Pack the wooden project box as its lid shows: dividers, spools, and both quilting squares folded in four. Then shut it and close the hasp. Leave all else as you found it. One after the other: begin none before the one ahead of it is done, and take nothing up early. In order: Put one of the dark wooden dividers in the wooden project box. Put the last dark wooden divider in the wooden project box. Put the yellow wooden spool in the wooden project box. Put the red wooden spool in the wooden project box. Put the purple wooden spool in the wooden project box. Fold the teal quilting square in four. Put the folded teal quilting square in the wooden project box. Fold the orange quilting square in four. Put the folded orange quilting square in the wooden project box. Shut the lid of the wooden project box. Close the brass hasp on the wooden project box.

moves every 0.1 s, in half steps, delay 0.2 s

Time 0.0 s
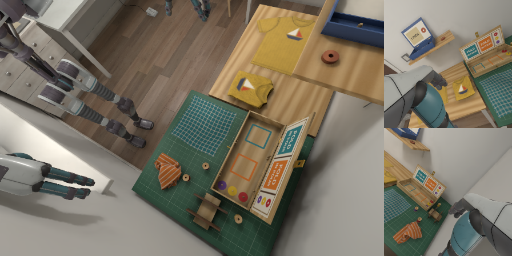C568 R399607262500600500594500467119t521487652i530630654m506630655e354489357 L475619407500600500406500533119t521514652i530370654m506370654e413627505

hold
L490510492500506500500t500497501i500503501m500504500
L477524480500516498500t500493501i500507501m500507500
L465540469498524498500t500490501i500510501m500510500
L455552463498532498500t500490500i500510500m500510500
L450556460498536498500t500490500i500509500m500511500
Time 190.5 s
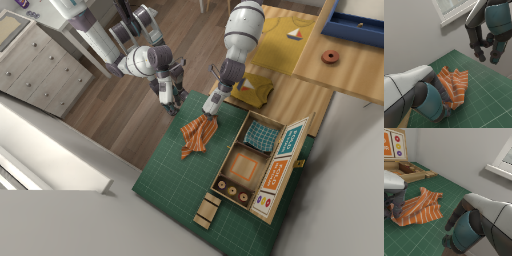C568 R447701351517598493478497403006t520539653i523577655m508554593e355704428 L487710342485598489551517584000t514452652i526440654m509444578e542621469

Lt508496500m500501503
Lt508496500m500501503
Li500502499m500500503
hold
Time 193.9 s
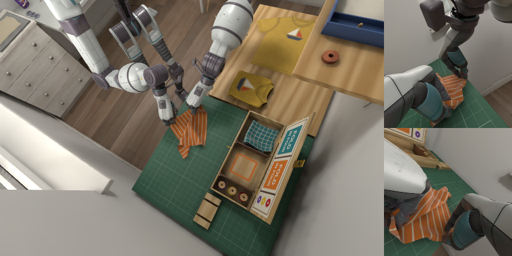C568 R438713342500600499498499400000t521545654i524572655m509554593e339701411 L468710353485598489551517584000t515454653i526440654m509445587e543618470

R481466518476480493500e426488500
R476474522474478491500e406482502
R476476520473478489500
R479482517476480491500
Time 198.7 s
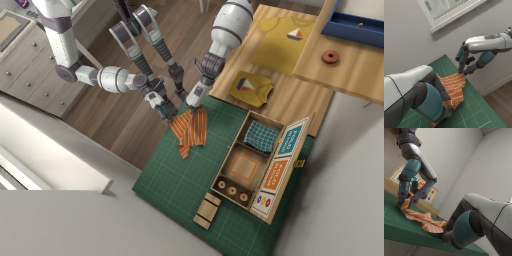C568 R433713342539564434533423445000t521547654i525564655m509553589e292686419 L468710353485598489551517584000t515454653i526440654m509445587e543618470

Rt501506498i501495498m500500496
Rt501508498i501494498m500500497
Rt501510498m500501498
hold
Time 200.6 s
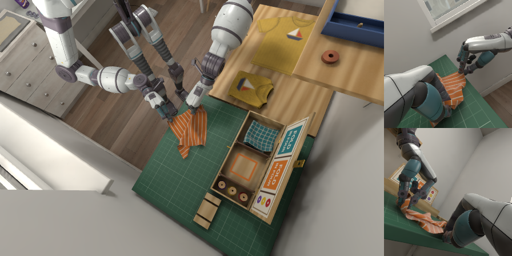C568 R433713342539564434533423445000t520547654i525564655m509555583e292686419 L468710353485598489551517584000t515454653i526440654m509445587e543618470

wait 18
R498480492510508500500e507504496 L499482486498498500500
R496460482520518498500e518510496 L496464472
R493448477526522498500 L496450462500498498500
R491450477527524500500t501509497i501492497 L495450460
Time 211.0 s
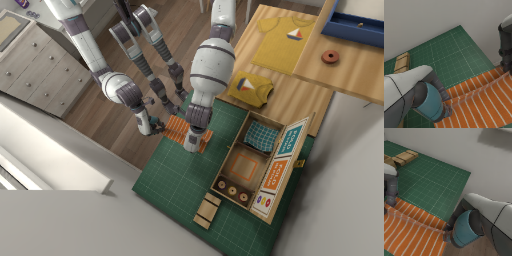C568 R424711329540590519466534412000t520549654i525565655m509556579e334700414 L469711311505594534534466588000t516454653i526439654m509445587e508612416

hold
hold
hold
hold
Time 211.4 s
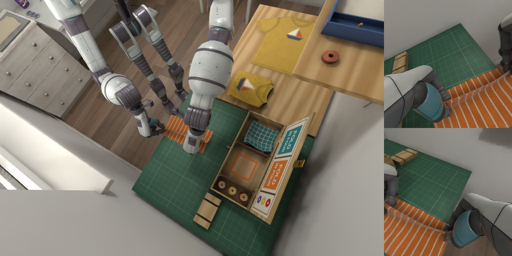C568 R424712328540589519466534412000t520549654i525565655m509556579e334700414 L469711312506594535533466588000t516454653i526439654m509445587e508611416

hold
hold
Rt502509497i502489496m500499501 Lt505498499i500501500
Rt502498499i500502499m500498506 L500498500t505505500i498491502m500500503
Rt501486500i498516501m500499510 Lt505512500i498481501m500500505
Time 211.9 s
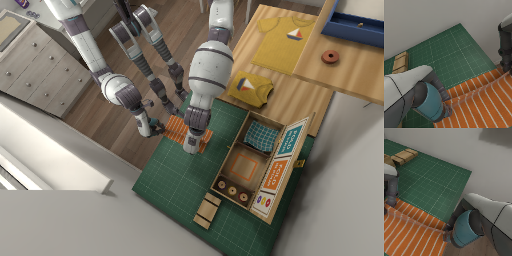C568 R424712328540589519466534412000t520549653i525565655m509556579e334700414 L469711311506594535533466588000t516455653i526439654m509445587e508611416

Rt501482500i497518500m500502509 Lt502514500i497478500m500500505
Rt501484500i498518500m500500508 Li498484499
Rt500492500i499508499 Lt500505500i499491499
Rm500499502
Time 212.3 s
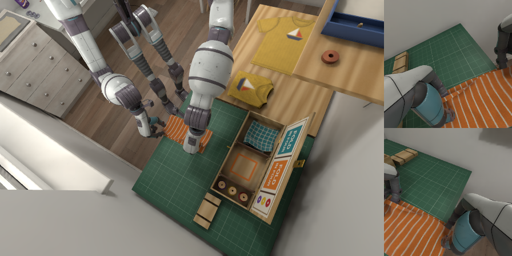C568 R424712328540589519466534412018t522531653i523584655m509555592e334700414 L469711311506594535533466588017t521468653i523416655m509446592e508611416

Rm500500501
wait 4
R500498500
hold
R501486506496506501500 L499488494497504503500
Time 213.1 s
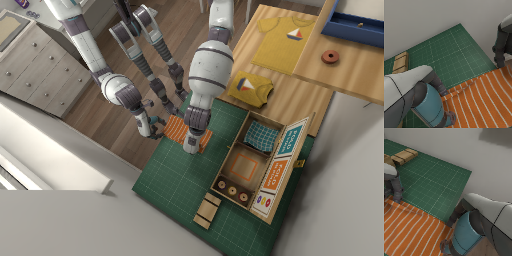C568 R424712328540589519466534412020t521530653i522585655m509554593e334700414 L469711311506594535534466588019t521470653i523414654m509445592e508611416

R503468512493514504500 L495468487493514508500
R511448522485518507500 L499450494486518511500
R519436533476514511500 L508440510479512515500
R525438542472506514500e510498488 L525440531473504516500e584484578
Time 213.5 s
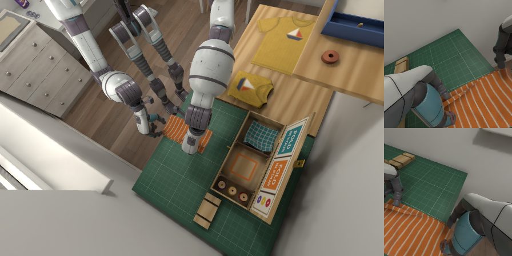C568 R425705330540591511458528414020t521530653i522586655m509554593e336701415 L468705309504596529542472586019t521470653i523414654m509445592e510611418

R530444543470496515500 L535446548471496517500
R526456535474492514500 L533456550474492514500
R520470526480492511500 L523470540480492512500
R511482514489494506500 L513482524488494509500
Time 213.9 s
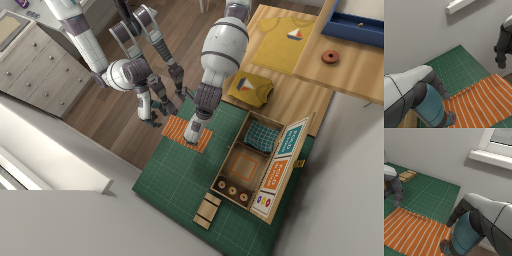C568 R430694338530595492457506410020t521530653i522586655m509554593e337701412 L473694317494599510543494590019t521470653i523414654m509445592e528608436

R503494505497498503500 L506494509
hold
hold
hold
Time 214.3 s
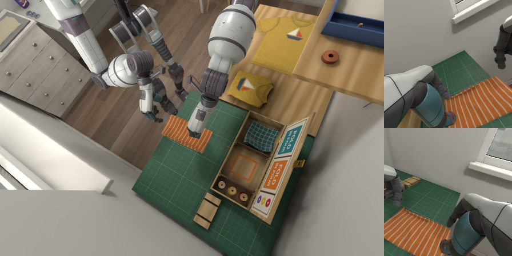C568 R431692339528595487459500409020t521530653i522586655m509554593e338700411 L475691319491599504541500591019t521470653i523414654m509445592e532608442

hold
L502500502
R500500500
L500500502
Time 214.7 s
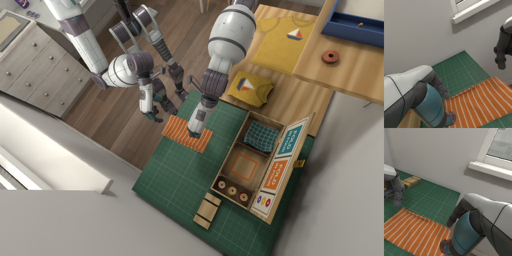C568 R431692339528595487459500409020t521530653i522586655m509554593e338700411 L475691320490599504541500591019t521470653i523414654m509445592e532608442

hold
R500498502
hold
R500500498498498500500t500499500i500502500 L498500502500498500500t501502500i500498500
R494506493494486499500t500495500i499505500 L491502516493488506500t500505500i499495500
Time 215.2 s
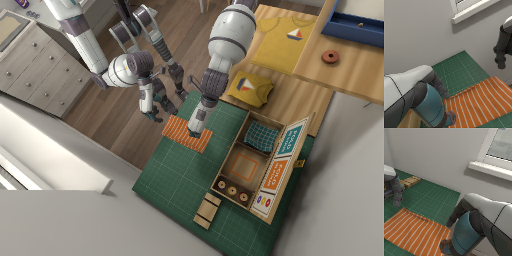C568 R431691340528595487459500409020t521530653i522586655m509554593e338700411 L475691320490599504541500591019t521470653i523414654m509445592e533608442

R488510490487474497500t500492500i499509500 L482506532488478511500t500509500i499492500e528500545
R483510489483468496500t500493500 L475508546485472514500i499493500
R481508490483466496500e394470490 L471504547483472514500
R483510487483466496500t500498500e389462487 L469506548481472514500
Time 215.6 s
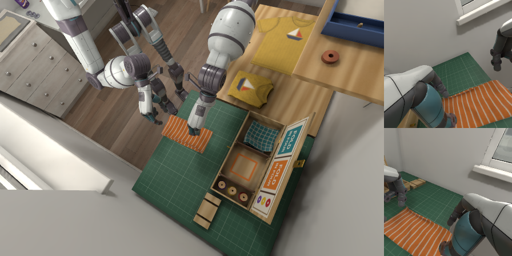C568 R430693338531594485473493404031t521523653i522594655m509554593e325698410 L472692325484599496528509596031t521477653i522407655m509445592e537609450

R483512485480466494500 L469508546481470514500
R483512485480464494500 L471510547483470516500
R483510485483464496500 L473508547483470514500
R483510485483464496500 L473508545481468514500e470622588
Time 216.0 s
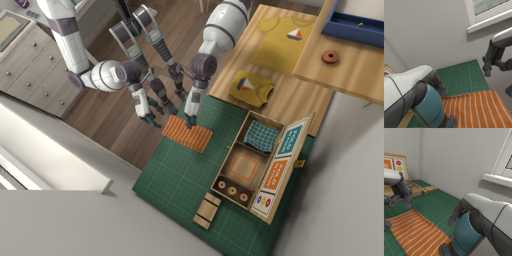C568 R426695335537591481497480402033t521521653i522595655m509554593e303689408 L465693334477595479505523597033t521478653i521405655m509445592e539627467

R483514485482466494500 L471510545481468514500
R483514485482466494500 L470512543480468512500
R483514487482464494500e420430479 L468514540481468508500
R485516489482466492500e428434481 L467520536481468506500
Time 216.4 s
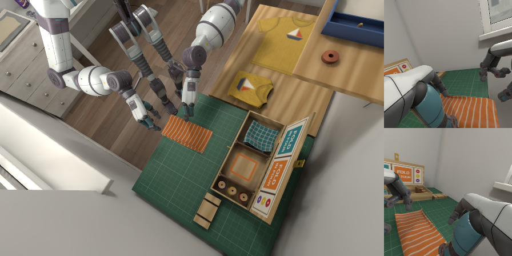C568 R423697332544588480521468408033t521521653i522595655m509554593e285677403 L459694343474588461481535592033t521479653i521405655m509445592e531651485

R486518491481466490500 L465520528480468502500
R489526494481466490500 L460528523481468498500
R491526496481466488500 L459530517480468494500e391600536
R494530499481468486500 L455536512479466490500e385592525
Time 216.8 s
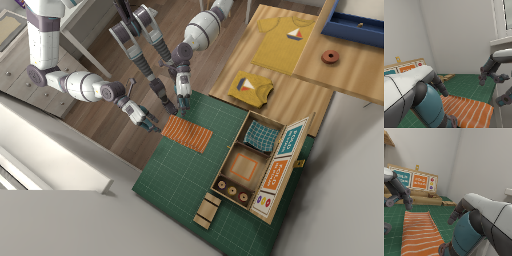C568 R421701330553582480541455421033t521521653i521595655m509554593e272665400 L453697349482581445460546580033t521479653i521405655m509445592e514674497

R496530501481470486500 L454538506481466488500e377584516
R498532502483470485500 L453540502483466485500e373576507
R498534502483470485500 L454542498484466483500e375564498
R497536503483470485500 L452544496484466481500e379554489
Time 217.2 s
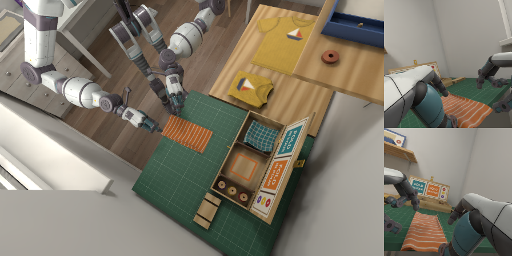C568 R421706330565574483552441439033t521521653i522595655m509554593e270663402 L445703350502573432448559562033t521479653i521405655m509445592e491690501

R498534502482470483500 L452542496484466481500e385544480
R502534500484470485500 L454546496484468483500
R507534496485472487500 L463544492484470483500
R522528489490480490500 L490536484489478488500
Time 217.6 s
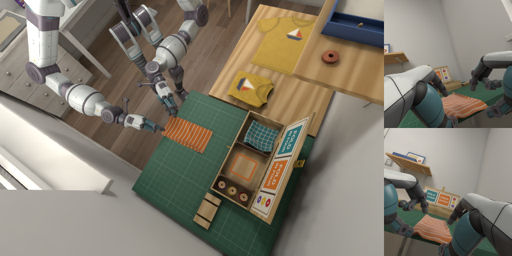C568 R421713331575565489556428459033t521521653i522595655m509554593e273668403 L436711349527563427443572541033t521479653i521405655m509445592e468700498

R535526482495490495500 L516530480
R539518479 L533522481500496498500
R531514483 L532518485
R519506492 L518508490
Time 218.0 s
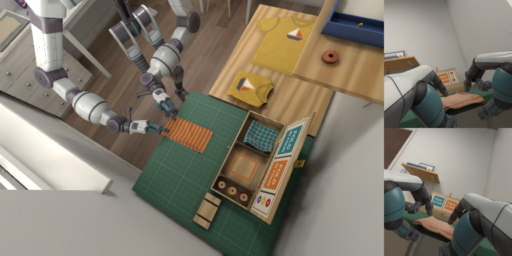C568 R427719328579561493556423469033t521521653i521595655m509554593e281673399 L438717345537557427444577531033t521479653i521405655m509445592e461701493

L507502496
hold
hold
R500494500t500503500i500498500 L500496500t500497500i500501500
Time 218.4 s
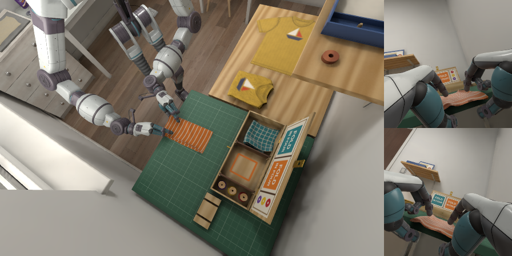C568 R429719327579561493556423469033t521521653i522595655m509554593e283674397 L441718344538557427444577531033t521479653i521405655m509445592e462701493

R498490500t500506500i500495500 L498490500t500494500i500505500
R496490501 L497490503
R494494501t500505500i500495500 L495492503t501500500i500505500
R494494501t500504500i501495500 L495494503t500502500i500505500
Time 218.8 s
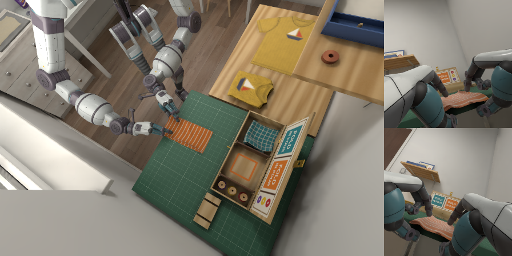C568 R429718327579561493556424469026t521526653i522591655m509554593e282673397 L440717344537557427444577531028t521475653i522409655m509445592e461701493

R495496503t500504500i501495500 L494494501t500502500i501505500e503498497
R495496503t500504500i501495500 L495496503i501505500
R497496503t500504500i500495500 L497494503i501505500
R497494503t500505500i500495500 L497496503i500504500
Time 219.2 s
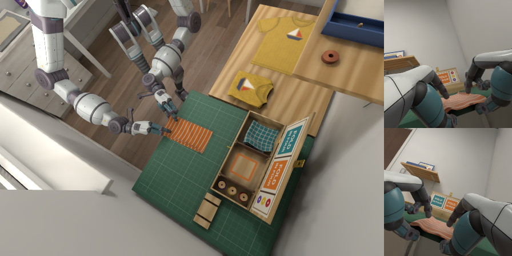C568 R427717327579561492556424469019t521530653i523585655m509554593e281672397 L439716345537557427444577531026t521477653i523415655m509445592e462701493

R497494503t500505500i500495500 L496494501i500504500
R494494501t500505500i501495500 L496496501i500504500
R494496501t500505500i501495500 L497496503i501504500
R496496501t500505500i501495500 L497494503i501504500
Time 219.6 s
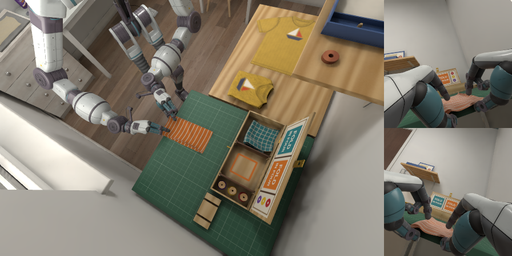C568 R427716328579561492556424469010t522536653i523579655m509554593e280671398 L438715345537557427444577531023t521476653i523420655m509445592e461701493

R497494503t499505500i500495500 L497494503i500504500
R497494503t499505500i500495500 L496494501i500504500
R498496502t500505500i500495500 L496496501i500504500
R498496500t500505500i500495500 L498496500i501504500
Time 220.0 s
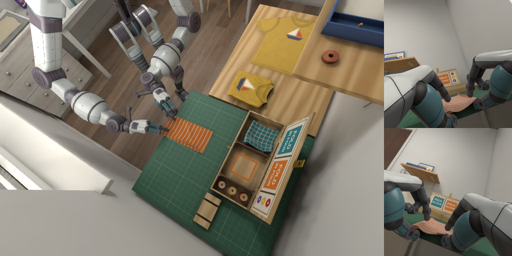C568 R426715328579561492556424469001t521542654i524573655m509554593e279670398 L438714346537557427444577531021t521476653i524425655m509445592e461701493

R498494500t500505500i500495500 L498496502i501505500
Rt500505500i501495500 L500494502i501505500
R500496500t500505500i501495500 Li500505500
R500498500t500506499i501494498 L500498500i500505500
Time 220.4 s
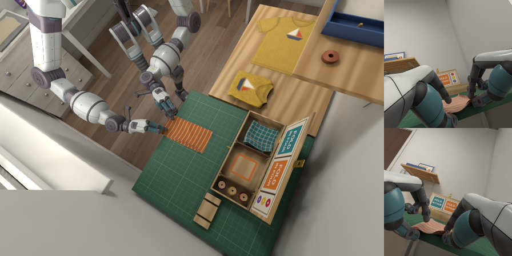C568 R425714329579561492556424469000t521548654i524568656m509554593e278670398 L437713346537557427444577531018t521476653i525431655m509445592e461701494

Ri500496499 Li500505500
Rt501510497i501492498m500500498 Li501505499
Rt501515496i502488496m500499496 Lt500494499i500502499
Rt502517495i503485495 Lt500488499i501505498m500500499
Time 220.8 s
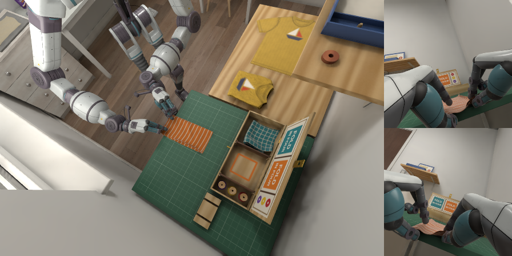C568 R425713329579561493556424469000t521547654i525567656m509555593e278669398 L437712346537557427444577531015t521476653i525437655m509445592e461701494

Rm500500496 Lt500494500i500499500m500500501
Rm500500496 Lt500494500
Rt501515495m500500496 Lt500495500i499494502
Rm500500496 Lt500494500
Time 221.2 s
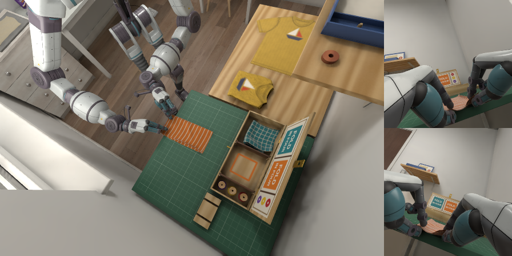C568 R425713329579561493556424469000t521549654i526568656m509554587e278669398 L437712346537557427444577531003t521468653i527444652m509446593e461701494

Rm500500496 Lt500494501
Rm500500496 Lt500494500
Rm500500496 Lt500493500
Rm500501497 Lt500492500
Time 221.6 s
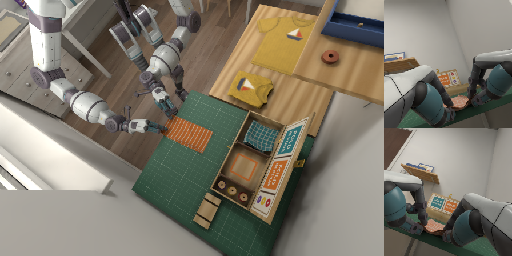C568 R425713329579561493556424469000t521549654i526568656m509554582e278669398 L437712346537557427444577531000t522461654i526442653m509446593e461701494

hold
Rm500502499 Lt500495499i500501500
Rm500501499 Lt501491497i501506498m500500498
Lt501487496i502510496m500501496
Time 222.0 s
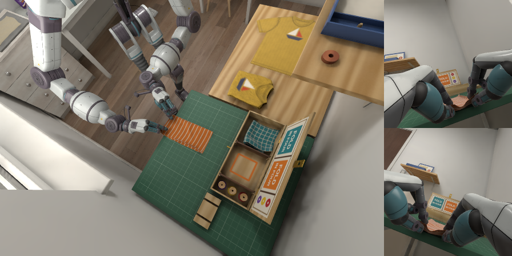C568 R425713329579561493556424469000t521549654i526568656m509555579e278669398 L437712346537557427444577531000t521458654i526439654m509446593e461701494

Lt501486496i502512496
Lm500500496
Lt501487496m500500496
Lm500500496
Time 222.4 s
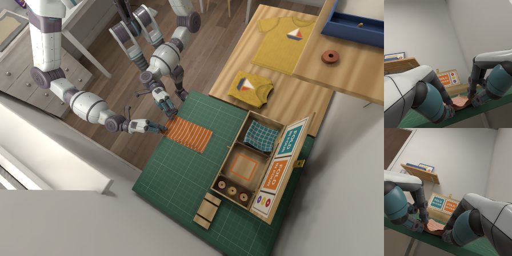C568 R425713329579561493556424469000t521549654i526568656m509556579e278669398 L437712346537557427444577531000t521457654i526438654m509446589e461701494

Lm500500496
Lm500500496
Lm500500496
Lm500500496
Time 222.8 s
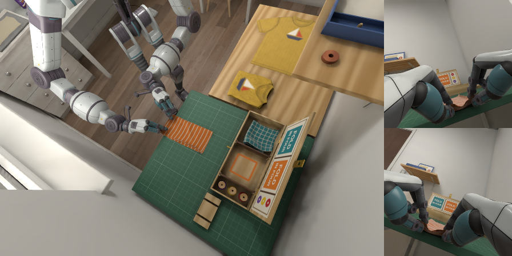C568 R425713329579561493556424469000t521549654i526568656m509556579e278669398 L437712346537557427444577531000t521457654i526439654m509446584e461701494

Lm500499497
hold
Lm500498499
Lm500499499
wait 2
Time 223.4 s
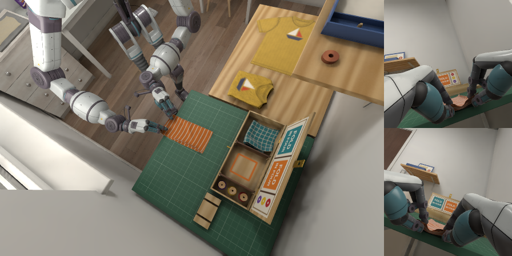C568 R425713329579561493556424469000t521549654i526568656m509556579e278669398 L437712346537557427444577531000t521457654i526439654m509444579e461701494

R511476494 L511478494
R524450487502500502500 L524450487502500502500
R535424480503500503500 L537424480503500503500e525492482
R542414477 L542414477503500503500e532490477
R547406473501500506500 L549406471503500505500e531488471
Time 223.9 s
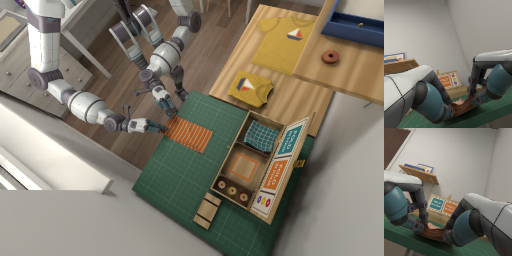C568 R430704326578562493557425468000t521549654i526568656m509556579e278665391 L441703344537558428443576532000t521457654i526439654m509444579e463700492

R549406471504498507500 L549406469504500507500e526486468
R547414469504500507500 L545414472504500507500e523486464
R543428472504500507500 L541428473504500507500e521488465
R538436477506500507500 L538438475504500507500e517488466
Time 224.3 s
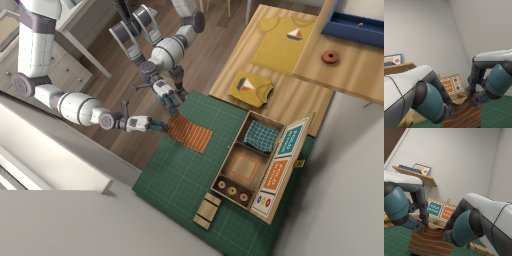C568 R440685320575566495561428466000t521549654i526568656m509556578e279651371 L451684338534562429440572534000t521457654i526439654m509444579e469697485

R532442479504500507500 L534444478504500507500e516486468
R529454481503500505500 L529454481503500505500e514488472
R527458482503500505500 L527458482503500505500e513490473
R527458482503498505500 L527458482503500505500e512488471
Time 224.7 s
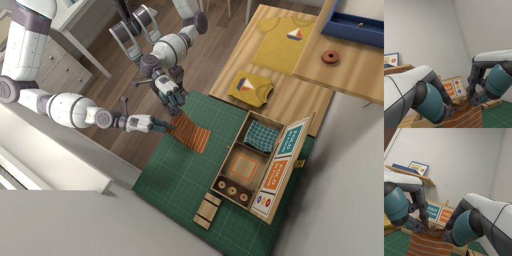C568 R447674316572569497564432464000t521549654i526568656m509556578e284637356 L458673333531566431436568536000t521457654i526439654m509444579e472695478

R525456482503498505500 L527458482501500506500e512486471
R525462484503500505500 L525462482503500505500e513486473
R525462484503500505500 L523462485503500505500e512486471
R525460484501500506500e525444464 L525458484503500505500
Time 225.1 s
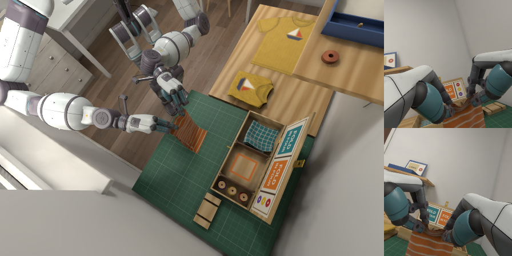C568 R452665312569572499567436462000t521549654i526568656m509556578e288624346 L463665329528568433433564538000t521457654i526439654m509444579e475692472

R524462480502500508500e525446466 L527462482503500505500
R528462480504500507500 L532462479501500506500
R534464476503500505500 L534464476503500505500
R538462475501500506500e538456469 L538460475503500503500
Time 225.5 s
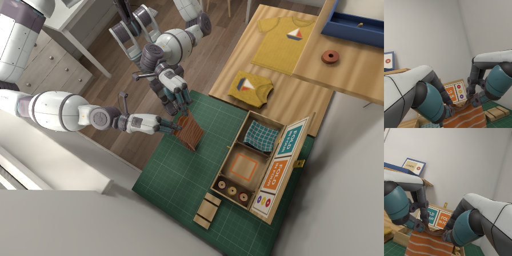C568 R457658308566575500569439461000t521549654i526568656m509556578e294613338 L469657325525571434431561539000t521457654i526438654m509444579e478689466

R543460470501500506500e544458468 L543462470503500503500
R561458458503500503500e563460462 L562460458501500504500e533468462
R577460449e579460460 L576462447501502504500e557452459
R584464443500500502500e586458463 L584464443e578434465
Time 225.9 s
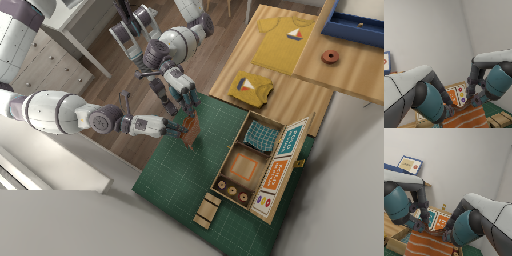C568 R467650301564577502571442460000t521549654i526568656m509556578e304604331 L478649319523573435429558540000t521457654i526438654m509444579e482684458

R573476451e577466469 L575478451e566444473
R554482464e557476479 L556482465
R528490480498502500500e534488488 L530490479
R510492492 L510490492
